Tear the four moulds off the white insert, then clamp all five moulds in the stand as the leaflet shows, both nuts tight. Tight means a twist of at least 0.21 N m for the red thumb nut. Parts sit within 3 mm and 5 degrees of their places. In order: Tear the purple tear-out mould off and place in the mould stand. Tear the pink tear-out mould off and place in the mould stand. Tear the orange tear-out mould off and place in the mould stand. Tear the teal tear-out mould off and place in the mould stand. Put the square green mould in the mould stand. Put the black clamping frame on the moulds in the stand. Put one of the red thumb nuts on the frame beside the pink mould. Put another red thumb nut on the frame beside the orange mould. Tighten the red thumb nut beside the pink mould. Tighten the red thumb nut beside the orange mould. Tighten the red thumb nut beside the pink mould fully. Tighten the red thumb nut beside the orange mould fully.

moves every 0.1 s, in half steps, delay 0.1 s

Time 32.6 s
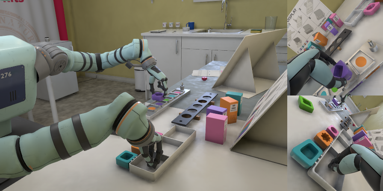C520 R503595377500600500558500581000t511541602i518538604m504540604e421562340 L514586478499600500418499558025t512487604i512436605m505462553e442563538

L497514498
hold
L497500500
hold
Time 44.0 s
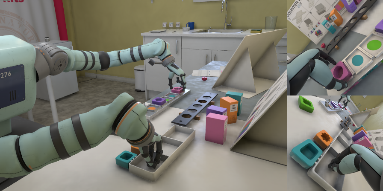C520 R502595377500600500558500581000t511541602i518537604m504540604e421562340 L537586510499600499417500556034t512493604i512430605m505463556e448556536

L482436450499518502500m500500505
L471448414500534500500m500500505
L465460395500536500500
L464470390499536502500
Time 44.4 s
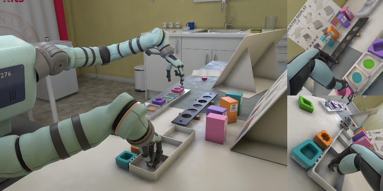C520 R502595377500600500558499581000t511541602i518537604m504540604e421562340 L531574494499600500430500571034t513493604i513429605m505463562e451550536

L462480389499542502500e533488482
L461488387500548500500
L461494387498550499500
L461496387497548500500
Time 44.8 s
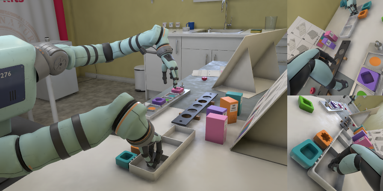C520 R502595377500600500558499581000t511541602i518537604m504540604e421562340 L523572470499600501458499591034t513493604i513429605m505463562e458547532

L462496386497546500500
L460496385497546500500e555488456
L459496386497546500500e558512448
L461498387497546500500e565528434
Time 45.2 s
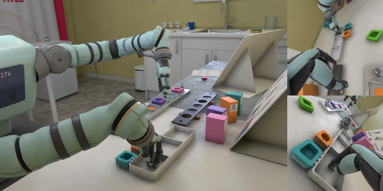C520 R502595377500600500558499581000t511541602i518537604m504540604e421562340 L514572445499600501492499600034t513493604i513429605m505463562e469544522

L462502386497550500500e569540419
L462506386498552499500e565548407
L462508386498546499500
L462512389497538500500
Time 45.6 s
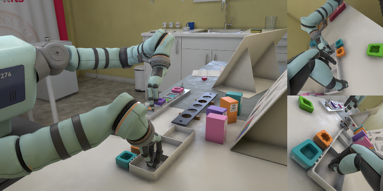C520 R502595377500600500558500581000t511541602i518537604m504540604e421562340 L505574421499600501528499596034t513493604i513429605m505463562e482552503

L463518391497536500500
L464522400498534499500
L470518419498528499500
L478512442498522499500
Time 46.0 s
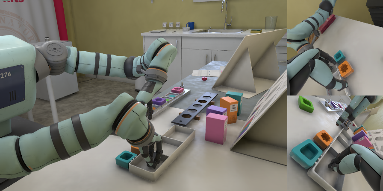C520 R502595377500600500558499581000t511541602i518537604m504540604e421562340 L498578400499600501551500586034t513493604i513429605m505463562e489558483

L487506471498512499500
hold
L498498499
hold
hold
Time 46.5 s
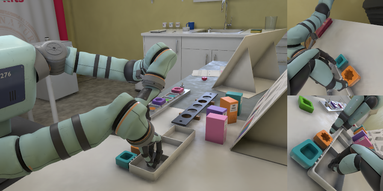C520 R502595377500600500558499581000t511541602i518537604m504540604e421562340 L496579396499600500556500583034t513493604i513429605m505463562e489559479

hold
L500500500
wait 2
L498500499
L498516499
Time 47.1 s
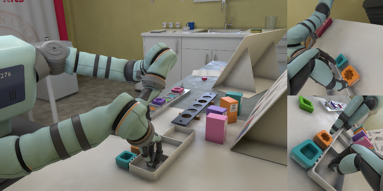C520 R502595377500600500558499581000t511541602i518537604m504540604e421562340 L496580396499600500556500583034t513493604i513429605m505463562e489559479

L498532499
L498538499
L497538498
L497534498
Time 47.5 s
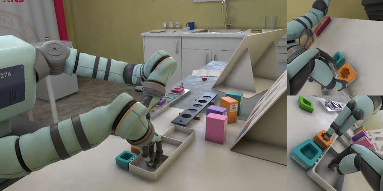C520 R502595377500600500558499581000t511541602i518537604m504540604e421562340 L496587396499600500556500583034t513493604i513429605m505463562e487564479

L498526499
L498514499
hold
hold
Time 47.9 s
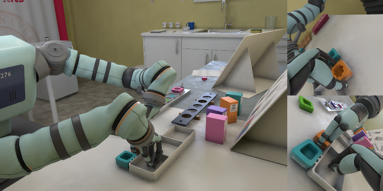C520 R502595377500600500558499581000t511541602i518537604m504540604e421562340 L496592396499600500556500583034t513493604i513429605m505463562e487566479

hold
Lt500494500i500505500
Lt500489500
Lt500490500i500505500
Lt500501500i500505500
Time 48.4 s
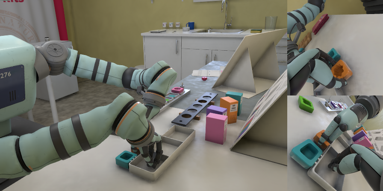C520 R502595377500600500558499581000t511541602i518537604m504540604e421562340 L496592396499600500556500583026t513487605i513433605m505463562e487566479

Lt500497500
Lt501488498i501513498m500500498
Lt502479496i502519496m500500497
Lt502478495i502521495
L496496502t502476495i502522495m500500497e498508496
L488492506m500500497
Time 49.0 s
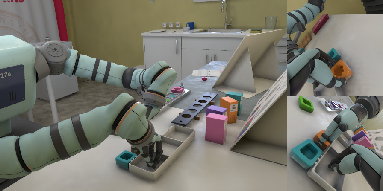C520 R502595377500600500558499581000t511541602i518537604m504540604e421562340 L496592396499600500556500583024t513486604i513435605m505463560e486567479

L484484508
L487474508500502500500m500500497
L494462505
L498452503
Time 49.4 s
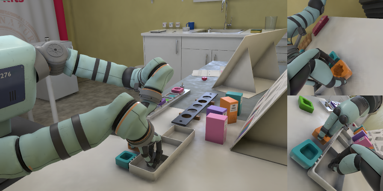C520 R502595378500600500558499581000t511541602i518537604m504540604e421562340 L494588398500600500556500583024t513486605i512435605m505463556e487564481

L498458499m500500498
L498478499
hold
Lt501478494i503523494m500499498
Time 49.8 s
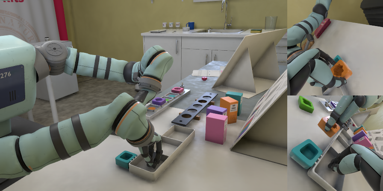C520 R502595378500600500558499581000t511541602i518537604m504540604e421562340 L494581398500600500556500583024t513485605i512435605m505463554e488561481

hold
L501492516500490500500
L505478544500474500500
L511472573500462500500
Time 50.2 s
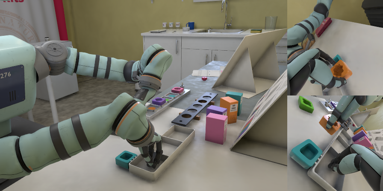C520 R502595378500600501558499581000t511541602i518537604m504540604e421562340 L495579403500600500548500588025t512486604i512435605m505462552e487559487

L515472592500456500500
L515478592502450501500e457470600
L511486577500444503500e452468589
L510492571502440501500e448456586
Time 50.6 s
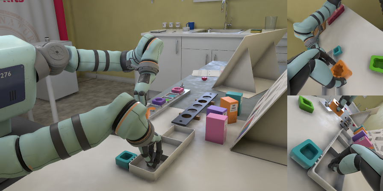C520 R502595378500600500558500581000t511541602i518537604m504540604e421562340 L498575422499600499511501599025t512486604i512435605m505462552e478551510

L512496575502440501500e440446582
L512498578500440500500e433446575
L510498579500442500500e434460561
L508500577502442501500e441492546
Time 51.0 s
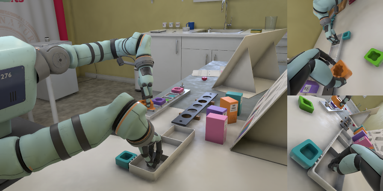C520 R502595378500600500558500581000t511541602i518537604m504540604e421562340 L502574439500600499466501594024t512486604i512435605m505462552e464541527

L509502576502442501500e447520538
Re503506502 L510506579502446501500e451536534
L513510588503450500500e446542530
L513512584504456501500e454536523
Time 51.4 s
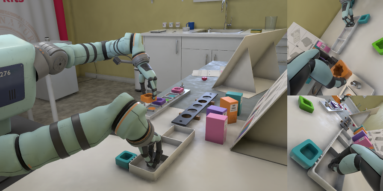C520 R502595378500600500558499581000t511541602i518537604m504540604e421562340 L504576457500600498431501572024t512486604i512435605m505462552e451548536

L510508564504464501500
L506508539502476501500
L503504517
L499504504
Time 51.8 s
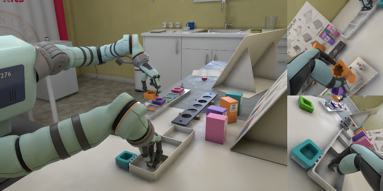C520 R502595378500600500558499581000t511541602i518537604m504540604e421562340 L506577467499600499419500558024t512486604i512435605m505462552e445551539

L497502500503498500500
L498498499
hold
hold
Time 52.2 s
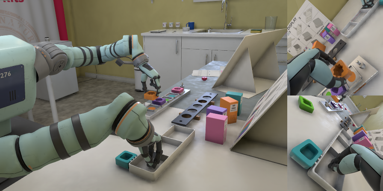C520 R502595378500600500558499581000t511541602i518537604m504540604e421562340 L506578467500600500418500557024t512486604i512435605m505462552e445551539

L498520499498504503500
L497540500495508504500
L499542502496506502500
L500536500
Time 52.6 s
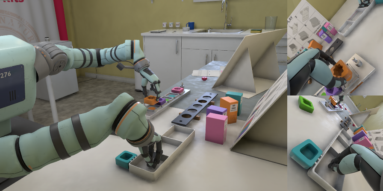C520 R502595378500600500558499581000t511541602i518537604m504540604e421562340 L506585467498600497420500560024t512486604i512435605m505462552e444556539

L498526499
L497516498
hold
hold
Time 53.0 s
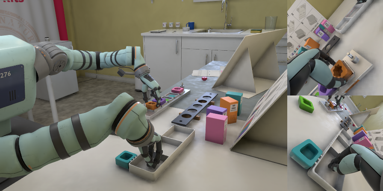C520 R502595378501600500558499581000t511541602i518537604m504540604e421562340 L506589467498600497420500560025t512486604i511436605m505462552e443558538

hold
L498496499
L499492502
L497498500
L498506499
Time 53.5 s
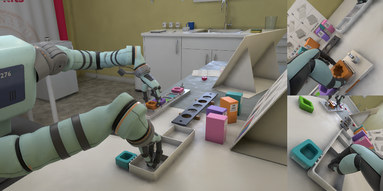C520 R502595378500600500558499581000t511541602i518537604m504540604e421562340 L506589467498600497420500560025t512486604i512436605m505462552e443558539

hold
hold
L498494499
L497490498
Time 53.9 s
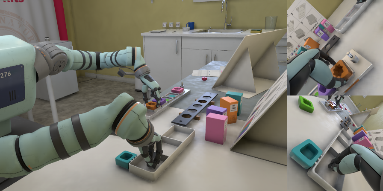C520 R502595378500600500558499581000t511541602i518537604m504540604e421562340 L506589467497600497420500560025t512486604i512436605m505462552e443558539

L497496498
L498504499
L498504499
hold
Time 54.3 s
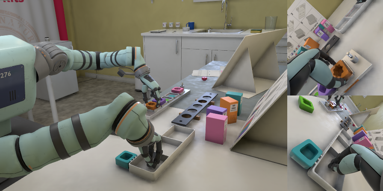C520 R502595378500600500558499581000t511541602i518537604m504540604e421562340 L506589467498600497420500560025t511487604i512435605m505462552e443558539

hold
L498498499t501488498i502511498
Lt501500500i500501500
Lt500501500i500499500
Lt500502500i500499500
Lt500502500i500498500
Lt500502500i500498500
Lt500505500i500495500m500501504
L500480497t501503500i501496500m500502506
L500448497i501498500m500501507
